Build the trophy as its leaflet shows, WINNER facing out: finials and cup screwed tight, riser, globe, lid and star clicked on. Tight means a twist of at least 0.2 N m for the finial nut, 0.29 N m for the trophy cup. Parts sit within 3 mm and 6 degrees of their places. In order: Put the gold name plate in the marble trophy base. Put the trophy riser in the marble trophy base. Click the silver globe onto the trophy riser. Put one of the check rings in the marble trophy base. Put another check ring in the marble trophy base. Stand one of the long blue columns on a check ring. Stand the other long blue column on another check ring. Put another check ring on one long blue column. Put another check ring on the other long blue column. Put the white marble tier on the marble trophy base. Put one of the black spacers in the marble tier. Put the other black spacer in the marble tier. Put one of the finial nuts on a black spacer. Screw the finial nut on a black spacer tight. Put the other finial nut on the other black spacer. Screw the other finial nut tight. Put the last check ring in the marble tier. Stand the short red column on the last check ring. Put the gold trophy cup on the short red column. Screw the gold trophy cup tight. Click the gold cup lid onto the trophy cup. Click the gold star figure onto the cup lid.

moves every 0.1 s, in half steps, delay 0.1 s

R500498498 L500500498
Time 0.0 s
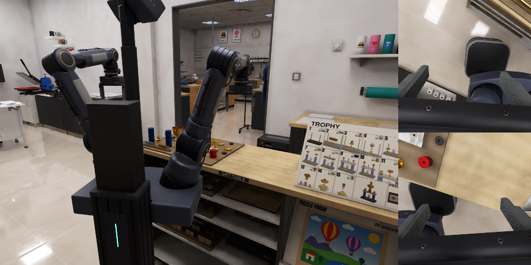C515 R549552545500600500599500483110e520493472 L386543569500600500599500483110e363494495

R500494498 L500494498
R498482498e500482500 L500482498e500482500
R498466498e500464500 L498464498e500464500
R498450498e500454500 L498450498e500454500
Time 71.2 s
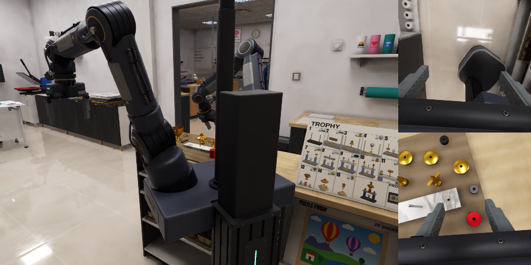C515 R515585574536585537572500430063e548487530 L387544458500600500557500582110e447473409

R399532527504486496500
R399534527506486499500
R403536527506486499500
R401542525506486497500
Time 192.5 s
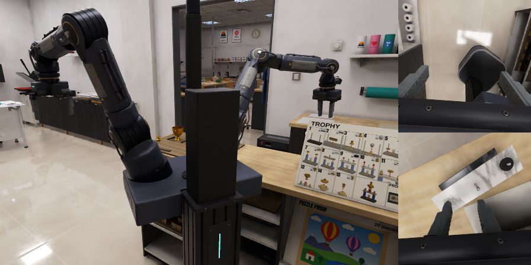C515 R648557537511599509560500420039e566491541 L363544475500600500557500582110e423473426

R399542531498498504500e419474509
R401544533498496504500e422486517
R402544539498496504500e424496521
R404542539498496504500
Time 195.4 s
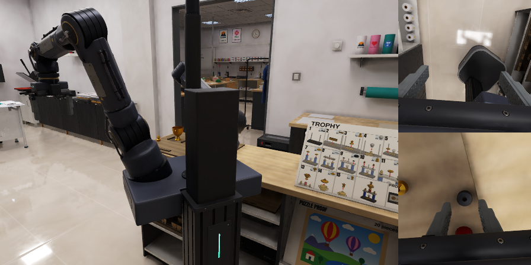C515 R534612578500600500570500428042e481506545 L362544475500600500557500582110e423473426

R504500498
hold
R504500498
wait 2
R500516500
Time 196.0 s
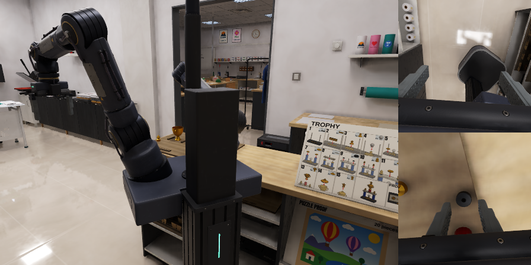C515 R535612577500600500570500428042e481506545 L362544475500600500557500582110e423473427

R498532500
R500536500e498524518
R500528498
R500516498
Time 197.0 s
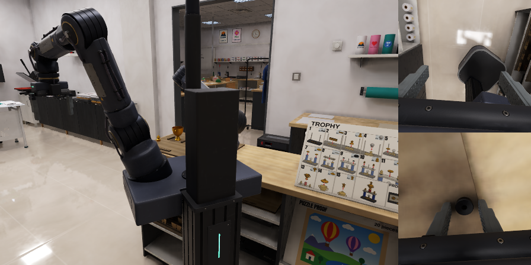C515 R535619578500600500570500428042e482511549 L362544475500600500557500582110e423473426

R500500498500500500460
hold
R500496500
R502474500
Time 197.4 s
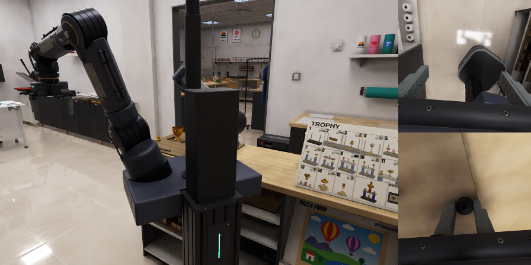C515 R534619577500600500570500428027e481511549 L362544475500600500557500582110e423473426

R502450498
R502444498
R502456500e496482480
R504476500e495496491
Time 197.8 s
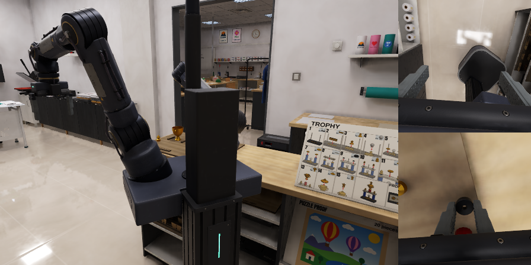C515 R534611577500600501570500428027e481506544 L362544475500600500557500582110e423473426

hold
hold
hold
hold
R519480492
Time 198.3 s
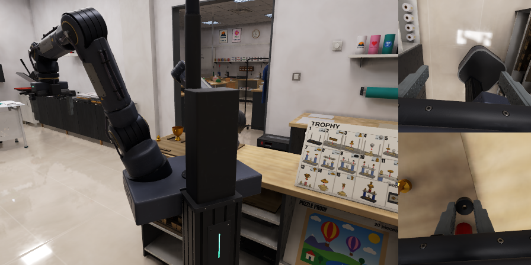C515 R535608578500600500570500428027e481505543 L362544475500600500557500582110e423472427

R539460486
R566448478500498502500
R587450472e551470513
R599452467e559472517
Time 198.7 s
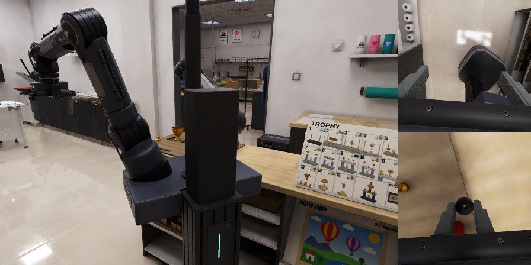C515 R542602575500600500570500429027e485500543 L362544475500600500557500582110e423472427

R602454465e563474518
R604458465500498498500e571474518
R606462465e575476519
R604462465e577480517
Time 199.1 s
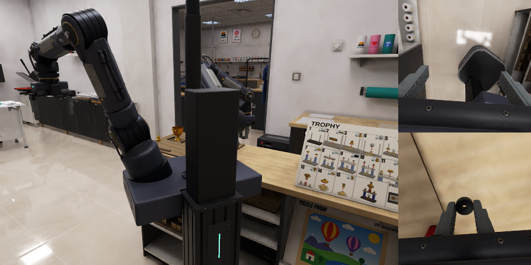C515 R562592569499600500571501429027e499494547 L362544475500600500557500582110e423473426

R601460467e575482513
R603460467500498500500e579484509
R603460467e582486505
R606458463e584488502
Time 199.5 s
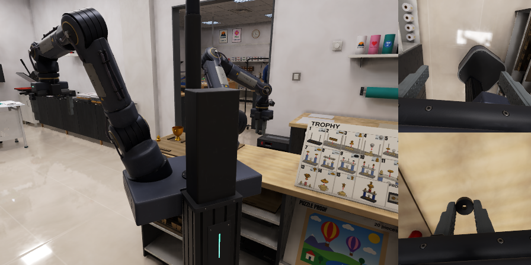C515 R583584562500600500572500430027e515490549 L363544475500600500557500582110e423473427

R604458463500498498500e583490497
R608460464e587494496
R606464465e587500494
R601464467e585504494
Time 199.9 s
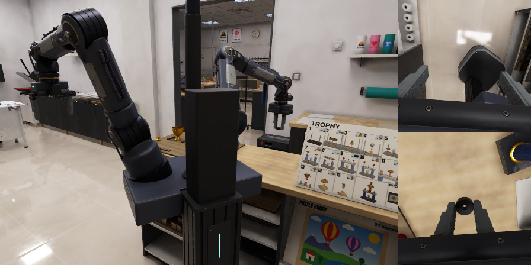C515 R605576555500600500573500431027e533488549 L363544475500600500557500582110e423473427

R599462469502498498500e581508491
R599464467e583514491
R595470466e581522493
R585484472
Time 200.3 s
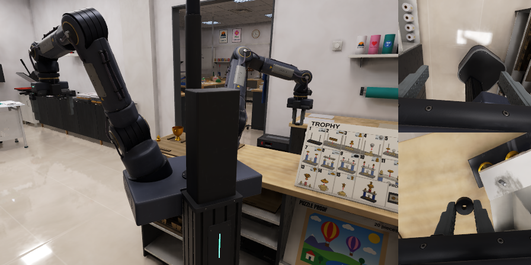C515 R626569549500600501573501432027e551490548 L363544475500600500557500582110e423473427

R564500478
R537518485
R513528493
R502522496
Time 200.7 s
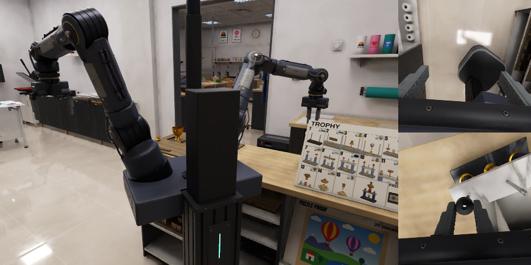C515 R640568544500600501573501432027e563495547 L363544475500600500557500582110e423473427

hold
hold
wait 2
R498498498
R496498498
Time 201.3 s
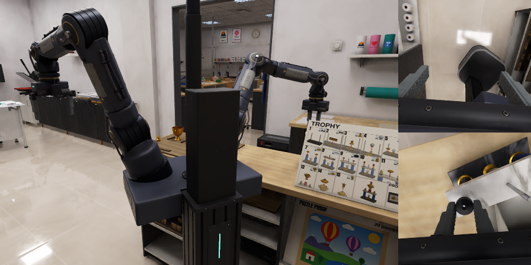C515 R641571544501600501573500432027e564496548 L363544475500600500557500582110e423473427

hold
hold
hold
R497502492
R495504486
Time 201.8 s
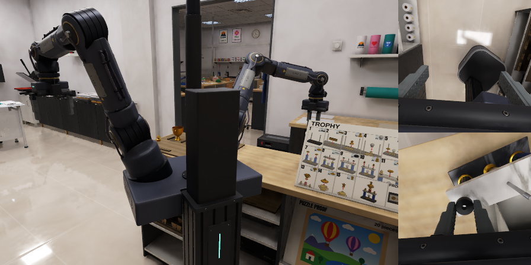C515 R640571544501600501573500432027e563496548 L363544475500600500557500582110e423473427

hold
R499500494
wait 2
R500500500
R500502500498498502500
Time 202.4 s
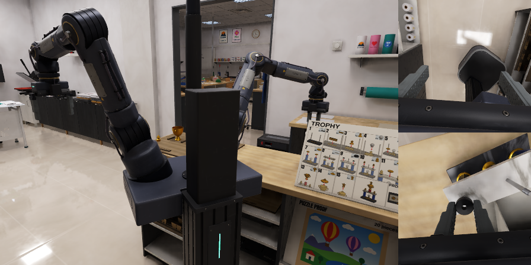C515 R640572542501600501573500432027e563495547 L363544475500600500557500582110e423473427

R500504498
R498508498
R498510498
R500512498
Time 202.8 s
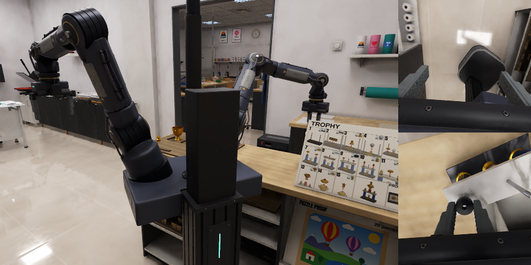C515 R640573542500600500574500432027e564496548 L363544475500600500557500582110e423473427

hold
hold
hold
hold
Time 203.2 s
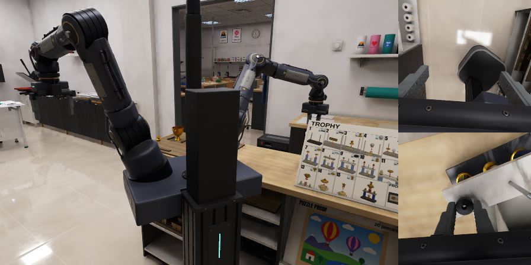C515 R640575542500600500574500432027e564496548 L363544475500600500557500582110e423473427

R498508496
R498516496500498500500
R498520496
R499518494e503512508
R499512494
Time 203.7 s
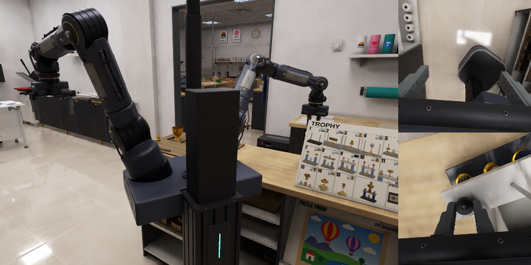C515 R640578542500600501574500433027e565498549 L363544475500600500557500582110e423473427

hold
hold
hold
R499502494498500500514
R499500494498500500512
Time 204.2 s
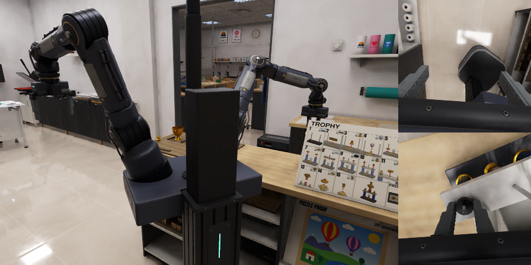C515 R640578542500600501574500433027e565498550 L363544476500600500557500582110e423473427

hold
R499500494
hold
hold
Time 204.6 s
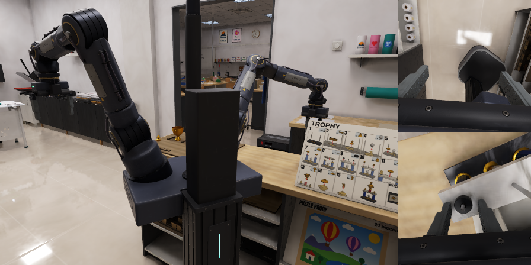C515 R640579541500600500574500433039e565498550 L363544475500600500557500582110e423473427

R498486500
R494462501
R473448512
R443452531
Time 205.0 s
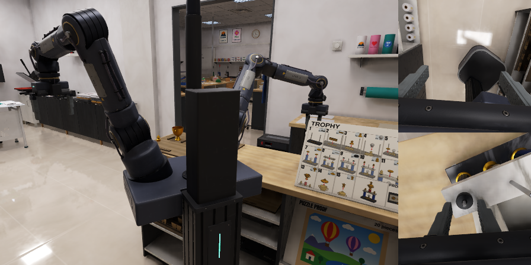C515 R638573542500600500574500433039e562495548 L363544475500600500557500582110e423473427

R418470545500498502500e424462497
R407490550500496502500e415470502
R401506553e411478506
R401514555500498500500e413488506
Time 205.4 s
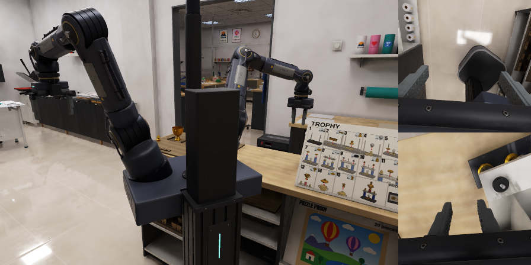C515 R622569551500600500575500434039e549489548 L363544475500600500557500582110e423473427

R401520555500496500504e415496508
R402524559e419504511
R410526558500498502500e429508512
R412528558500498502497e431512510
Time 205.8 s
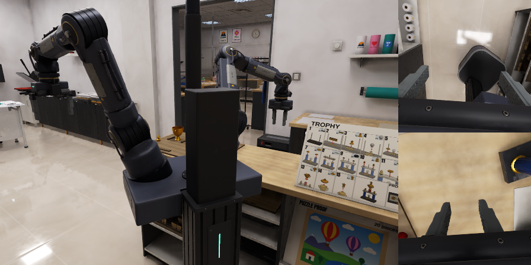C515 R602574563500600500577500436043e532488549 L363544475500600500557500582110e423473427

R410528558502496502500e431514506
R407526556
R407524554500496500500
R402524559
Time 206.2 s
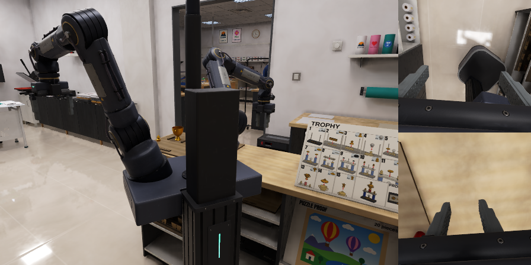C515 R583579575500600500578500437041e517491550 L363544476500600500557500582110e423473427

R402524559500496500500e434524500
R406524558e438526500
R407524556502496502500e444528499
R407524556
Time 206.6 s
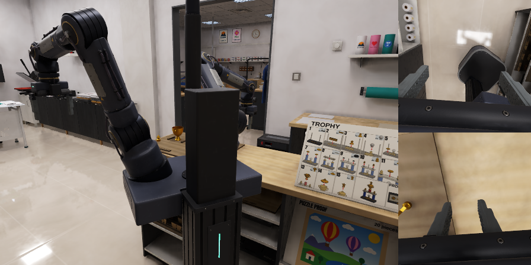C515 R563585588500600500579499439040e503495550 L363544476500600500557500582110e423473427

R405524554
R403522553500496500500
R405522554e452534498
R407526554500496500500e456538502
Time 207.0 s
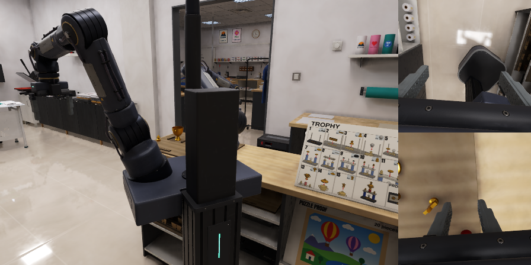C515 R543589599500600500581500441040e492501549 L363544475500600500557500582110e423473426

R409528554e463540505
R411526556502496502500e469538505
R413524554502496502500e473540508
R409526554e475542510
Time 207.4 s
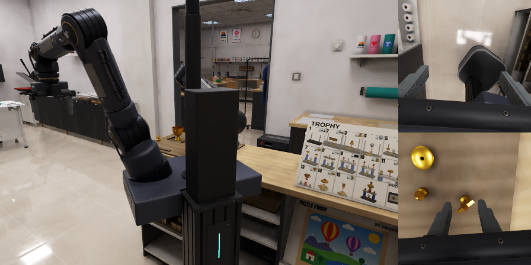C515 R523595611500600500582500443040e484509549 L362544475500600500557500582110e423473426

R415532551500498500500e481544512
R421536549e485548515
R442540539502498502500e490546517
R472536522502498502500e497532514
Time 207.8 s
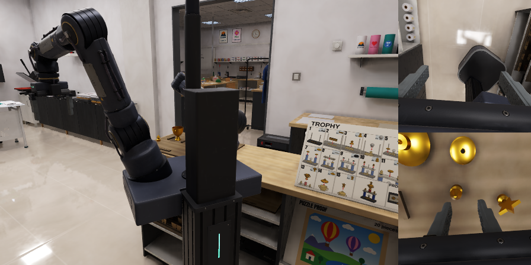C515 R506602621500600499583499444040e479518552 L362544475500600500557500582110e423473426

R493528507
R502512500
hold
hold
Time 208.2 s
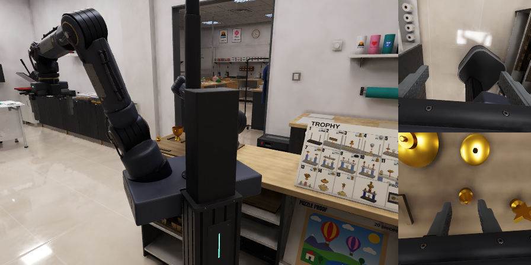C515 R504607623500600500583500445040e479523554 L362544475500600500557500582110e423473426

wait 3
R504498498
hold
R504500498
hold
hold
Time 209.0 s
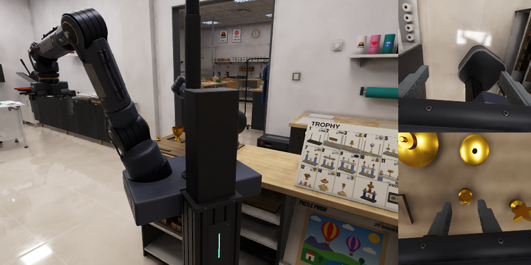C515 R504607623500600500583500445040e479523554 L362544475500600500557500582110e423473426

R504518500
R506538501
R506546501
R504542500
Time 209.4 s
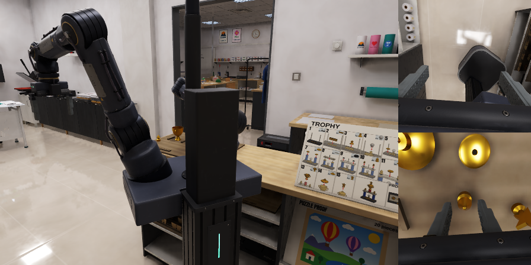C515 R504612623500600500583500445040e479525555 L362544475500600500557500582110e423473426

R502532498
R502524498
R502512500
hold
